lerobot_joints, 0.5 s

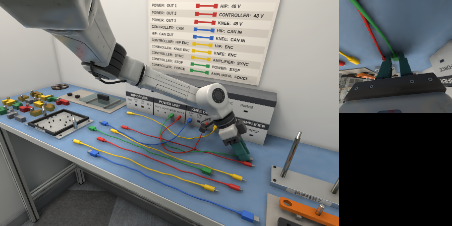R joints -41 65 111 83 -95 -40 50, 791 -200 19, 6 -59 -81, 99 11 0, 24. Torso joints 529. Base. Camera 218 -197 407, 81 39 -44, 46 -89 4
{"j1.pos": -40.8, "j2.pos": 64.8, "j3.pos": 111.3, "j4.pos": 82.9, "j5.pos": -95.1, "j6.pos": -39.7, "j7.pos": 50.1, "grip.pos": 25, "t1.pos": 529.0, "forward.pos": 0.0, "left.pos": 0.0, "turn_left.pos": 0.0}

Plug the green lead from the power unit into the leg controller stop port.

{"j1.pos": -40.6, "j2.pos": 65.1, "j3.pos": 111.7, "j4.pos": 82.9, "j5.pos": -95.5, "j6.pos": -39.3, "j7.pos": 50.2, "grip.pos": 0, "t1.pos": 529.2, "forward.pos": 0.2, "left.pos": 0.0, "turn_left.pos": 0.0}
